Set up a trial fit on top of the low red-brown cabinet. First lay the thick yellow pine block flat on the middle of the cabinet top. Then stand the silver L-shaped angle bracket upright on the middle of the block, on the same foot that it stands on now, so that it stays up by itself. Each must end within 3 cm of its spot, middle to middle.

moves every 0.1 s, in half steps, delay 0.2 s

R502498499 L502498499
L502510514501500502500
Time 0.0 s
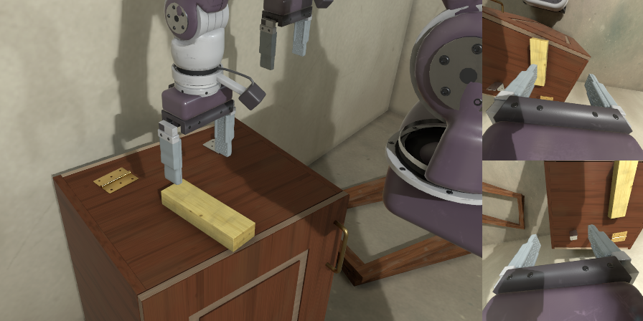C534 R525591479500600500433500426094e569488449 L488603402500600500433500426094e512483382

L503530538
L504550559503500503500
L502560575
L504564581503500503500
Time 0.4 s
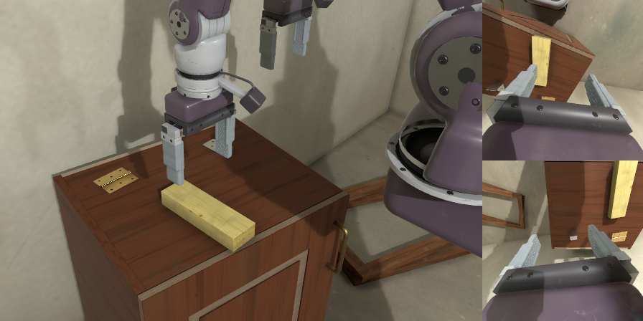C534 R525591479500600500433500426094e569488449 L488609409499600501433500426094e510489388

L506566580504500505500
L505572572504500505500
L502580560506500504500
L501578539506500504500
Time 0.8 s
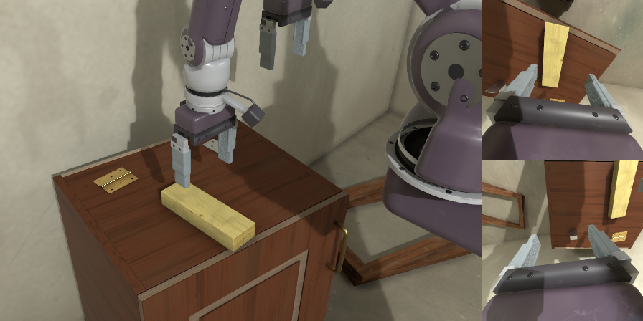C534 R525591479500600500433500426094e569488449 L489627428497600502433499426094e510504401

L501568517
L502544506503502503500
hold
L502500499503500501500
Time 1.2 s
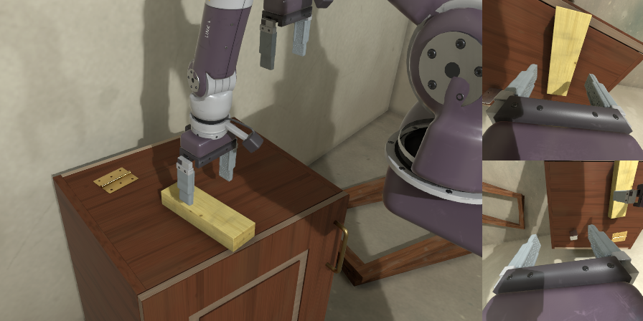C534 R525591479500600500433500426094e569488449 L489639431495600504433500426094e509518406

L501498497
hold
hold
hold
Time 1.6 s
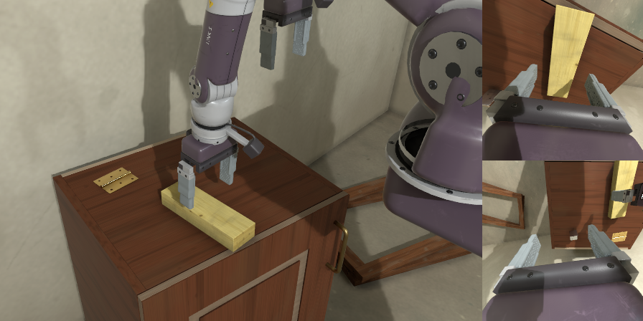C534 R525591479500600500433500426094e569488449 L489639431495600505433500426094e509518406

hold
L502496499
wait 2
L501502497
L501522497
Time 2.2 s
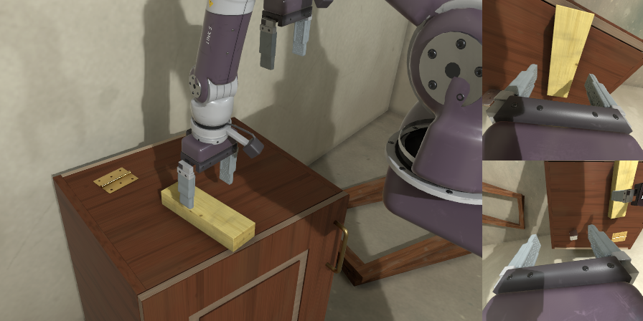C534 R525591479500600500433500426094e569488449 L489639431495600505433500426094e509518406

L500542500
L500550500
L501546497
L501534497
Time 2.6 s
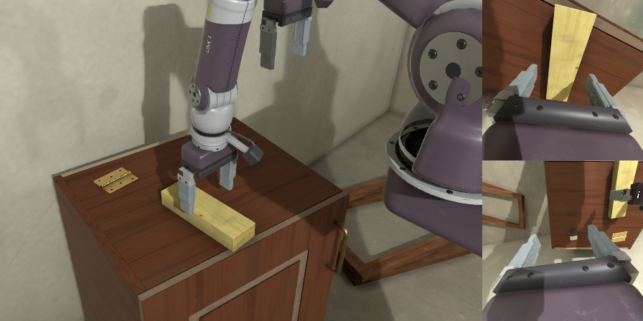C534 R525591479500600500433500426094e569488449 L489645431495600505433500426094e508525407

L501524497
hold
hold
L502498499
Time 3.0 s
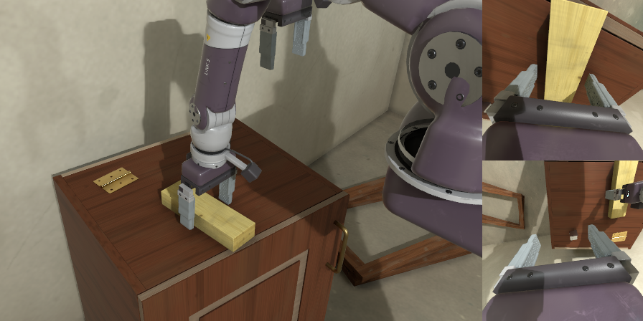C534 R525591479500600500433500426094e569488449 L488653431495600505433500426094e508531407

L502500499500500500460
L502500499500500500460
L502498499500500500460
L501498497500500500460
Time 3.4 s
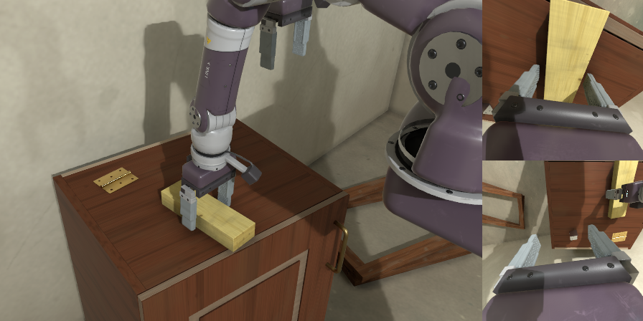C534 R525591479500600500433500426094e569488449 L489653431495600505433500426060e508531407

L501498497500500500490
L502498499500500500490
L500498500500500500490
hold
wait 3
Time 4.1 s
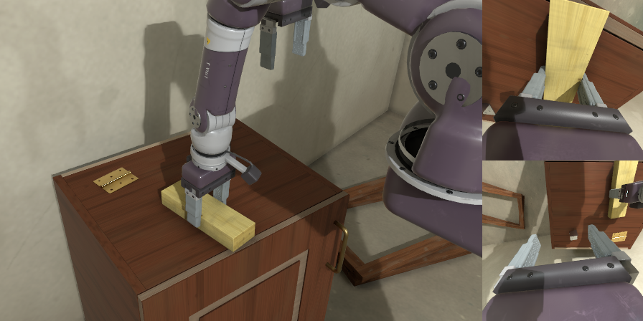C534 R525591479500600500433500426094e569488449 L488653431495600505433500426060e508531407

L499466507
L496436521
L491438554
L484458585
L477480604
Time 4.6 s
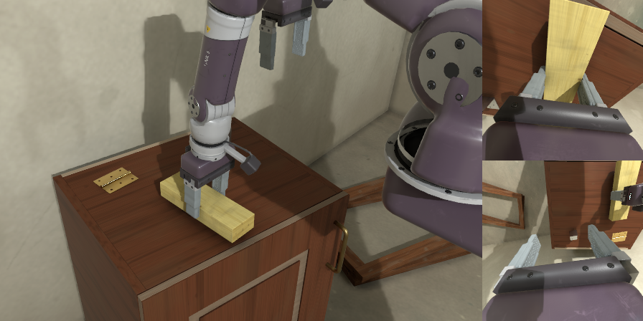C534 R524591479500600500433500426094e569488449 L488645435495600505433500426060e509524408

L475494604
L482510580
L490516552
L498512525
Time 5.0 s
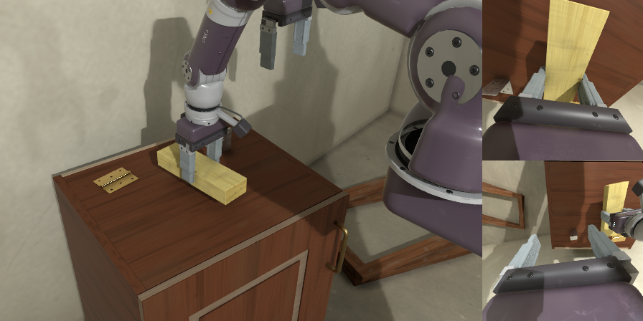C534 R524591479500600500433500426094e569488449 L483642456496600503433500426060e512536413

hold
hold
hold
L498514496
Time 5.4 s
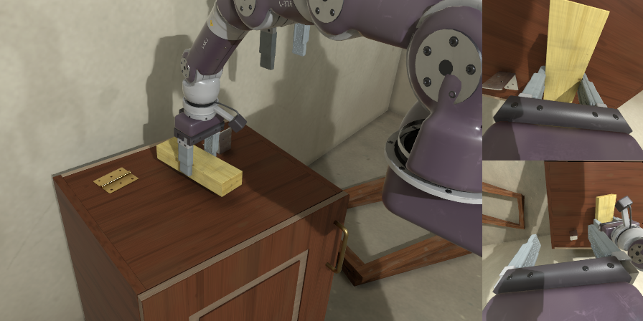C534 R525591479500600500433500426094e569488449 L482644461495600505433500426060e513540414

L498530496
L501534497
L502526499
L504518498
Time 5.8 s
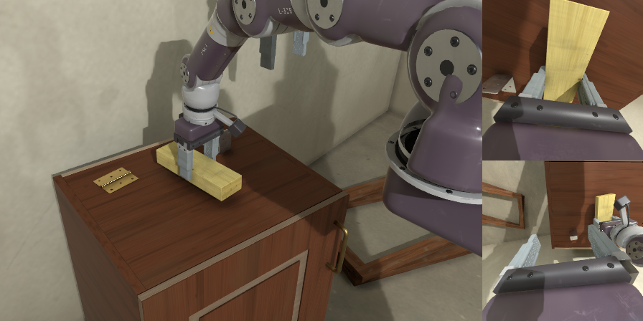C534 R525591479500600500433500426094e569488449 L482649460495600504433500426060e513546414

L504512498
L502504499
L503502497500500500534
hold
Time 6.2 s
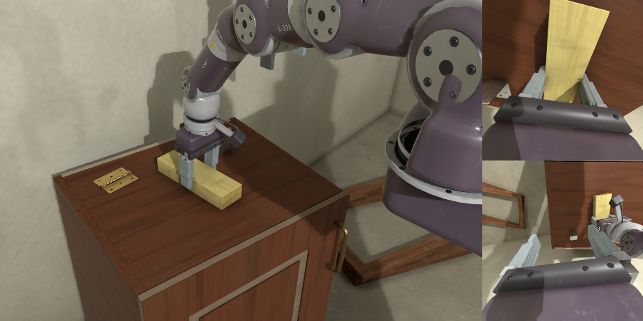C534 R525591479500600500433500426094e569488449 L482653461495600505433500426060e513550413

hold
hold
hold
hold
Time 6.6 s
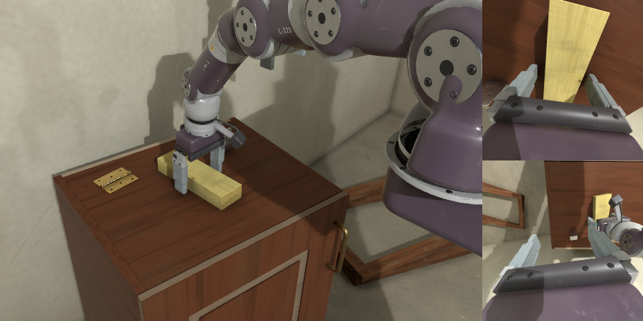C534 R525591479500600500433500426094e569488449 L482653461495600504433500426094e513550413

hold
L502466499
L501432497
L501410491
R497502499 L497406477
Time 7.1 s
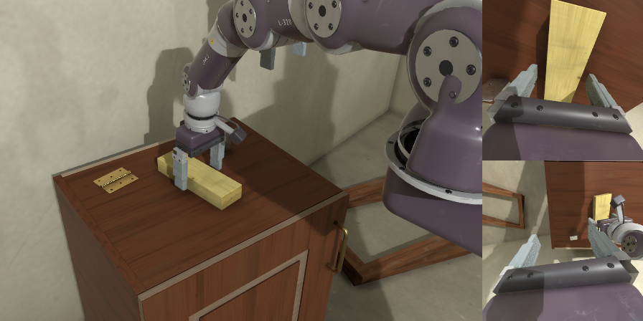C534 R525591479500600500433500426094e569488449 L482647461495600505433500426094e513542414

R475524508503500503500 L488418453
R452550521505500507500 L481436430
R435566530508500508500 L474458413
R428572535508500509500 L469472407
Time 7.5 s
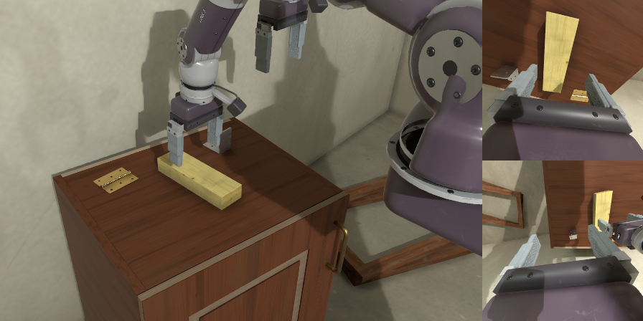C534 R520596481498600501433500426094e565494451 L480630452495600505433500426094e510521410

R427576538508500509500 L469476402
R431578536509500511500 L471476402
R437586531509500511500 L472476401
R446592527509500511500 L473480403
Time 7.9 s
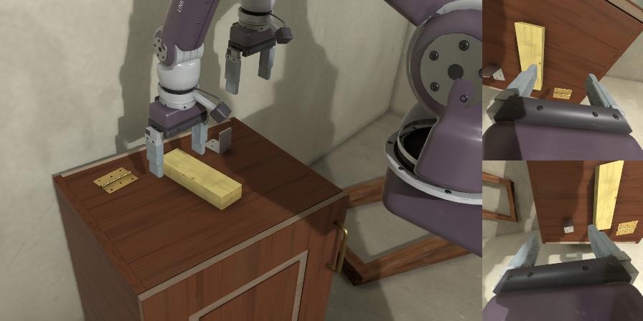C534 R502615490492599507433500426094e555513456 L472624430495600506433501426094e504510400

R464586518508498509500 L477484416
R482570510506498508500 L483486435
R494540502 L491492465498500501500
L498496486
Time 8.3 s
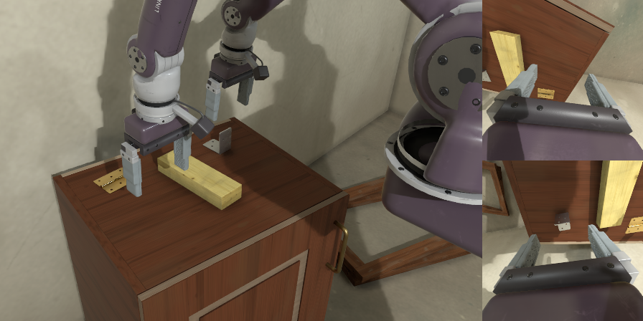C534 R496631493488599511433500425094e551534457 L468621415495600505433501426094e499504390

hold
hold
hold
hold
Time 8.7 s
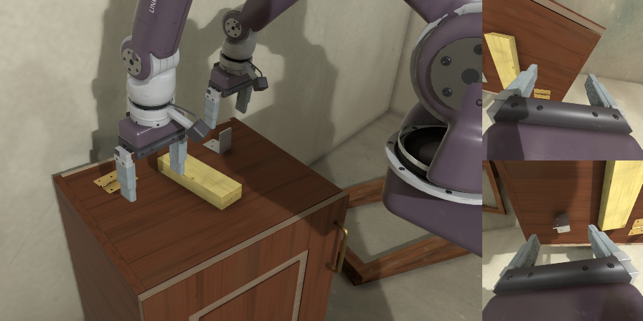C534 R496632493487599511433500425094e551535457 L467621413495600505433500426094e499504389

R503496501
hold
R504496498
hold
hold
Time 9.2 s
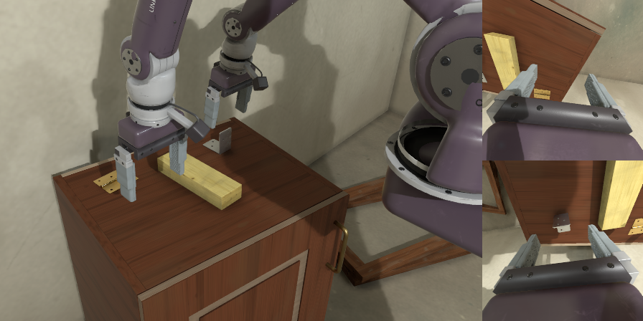C534 R496632494487598511433500425094e552534458 L467621413495600505433500426094e499504389

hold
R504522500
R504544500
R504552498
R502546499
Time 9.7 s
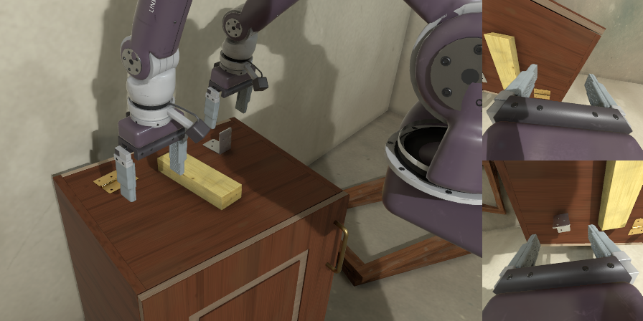C534 R496635493487599511434500425094e551539458 L467621413495600505433500426094e499504389

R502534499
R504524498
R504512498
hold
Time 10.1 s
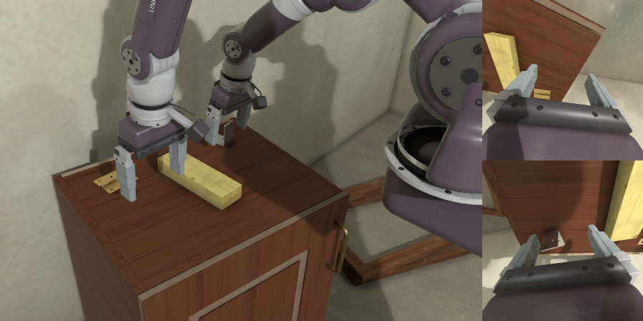C534 R496645494487599511433500425094e552548457 L467621413495600505433500426094e499504389

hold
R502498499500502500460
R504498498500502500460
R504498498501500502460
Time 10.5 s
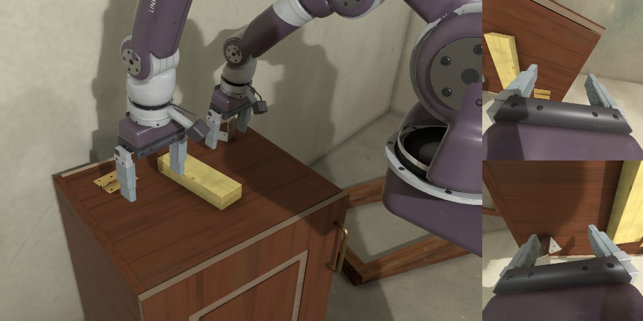C534 R496646494487599511433500425092e552548457 L467621413495600505433500426094e499504389

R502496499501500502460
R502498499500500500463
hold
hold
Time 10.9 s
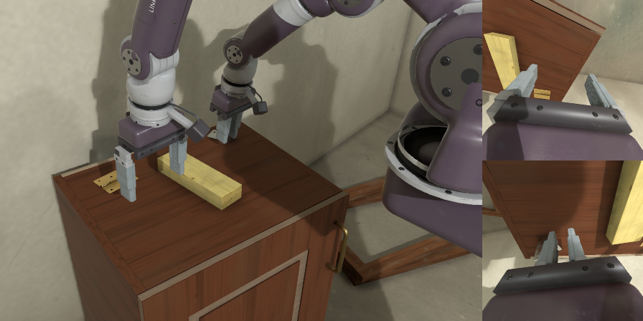C534 R496646493487598512433499426000e552548457 L467621413495600505433500426094e499504389

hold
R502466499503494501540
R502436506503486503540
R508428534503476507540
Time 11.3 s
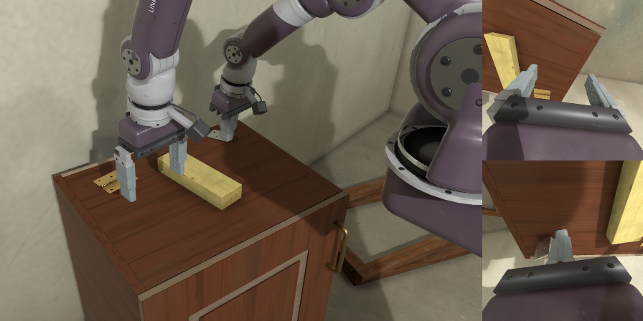C534 R496646493487598511433500426000e552545457 L467621413495600505433500426094e499504389

R515444561504468509540
R516468572506464508540
R514488562506466508527 L503498501
R509496535505480507500
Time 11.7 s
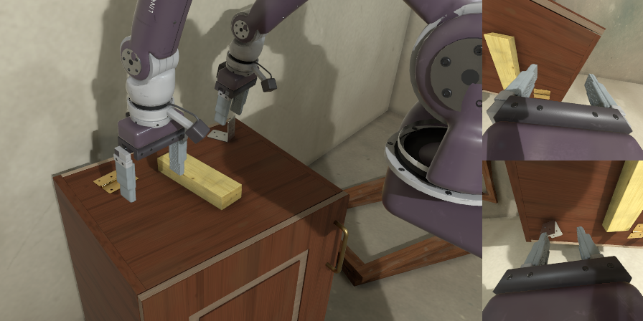C534 R498633502479597512449499414079e556536464 L467621413495600505433500426094e499504389

hold
hold
R501496497500500500500
R502498499
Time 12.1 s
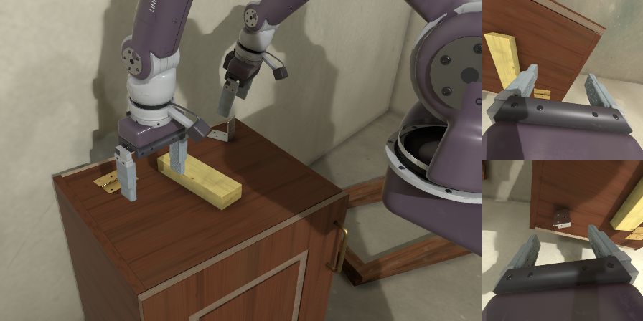C534 R499632509474596511460500408094e558536466 L467621413495600505433500426094e499504389

hold
hold
hold
R505520496
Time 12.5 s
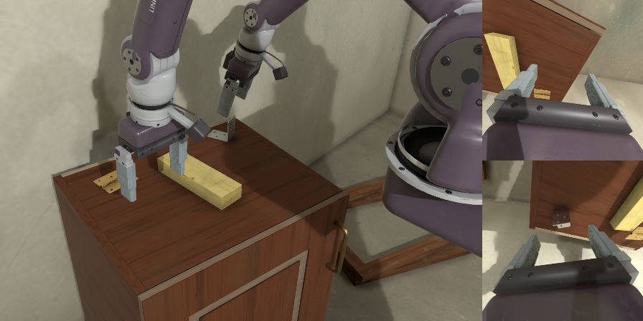C534 R499632509474596511460500408094e558537466 L467621414495600505433500426094e499504389

R506542493
R507550495
R505546496
R503536497
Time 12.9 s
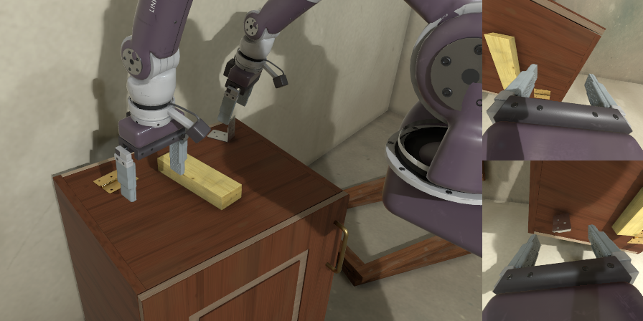C534 R499639508475596511460500408094e558543466 L467621413495600505433500426094e499504389

R499524498
hold
R502502499
hold
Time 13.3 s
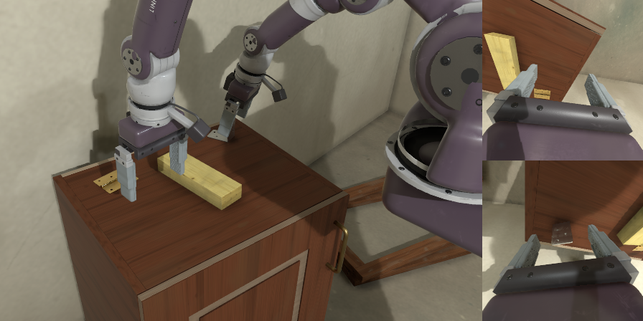C534 R499646508474596511460500408094e558550466 L467621413495600505433500426094e499504389

R504498498500502500460
R504496498500500500460
R502498499500500500460
R502498499500500500460
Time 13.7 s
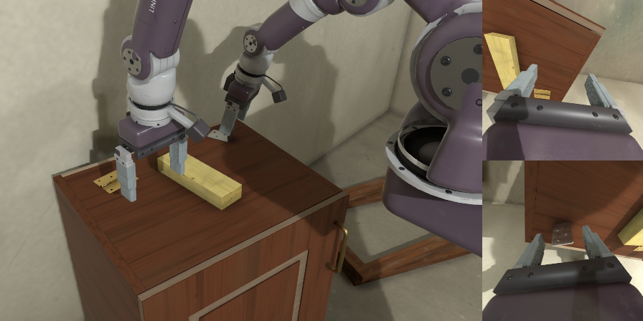C534 R499646508474596511460500408041e558550466 L467621413495600505433500426094e499504389

R503498497500500500490
R503498497500500500490
R502498499500500500490
R502498499
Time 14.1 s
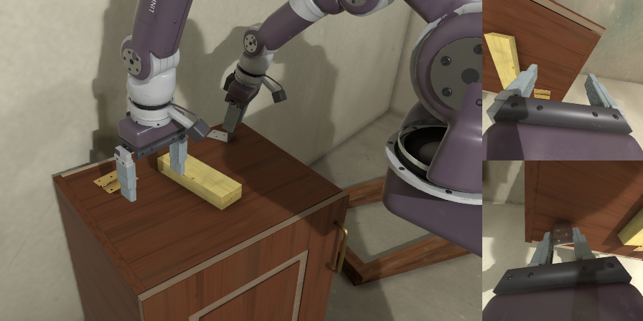C534 R499646508474596511460500408039e558549466 L467621413495600505433500426094e499504389

hold
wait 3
R501466497
R500434496
R498410486500506500500
